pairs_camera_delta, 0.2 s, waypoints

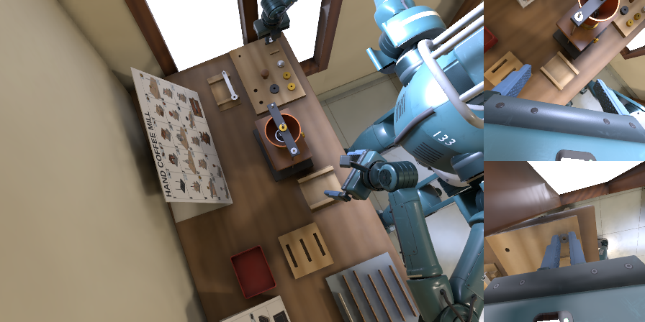R 101 -431 1393, 3 17 98, 93 -37 3, 16. L 256 35 1023, -34 1 94, 55 -81 21, 110. Base. Camera 1241, -9 -30 -95

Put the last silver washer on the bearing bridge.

R: position x=-2 y=-2 z=-16 rotation rx=+0.0 ry=-0.1 rz=+0.0 grip=-3 | L: position x=+0 y=+0 z=+0 | base forward=+0 left=+0 turn_left=+0.0
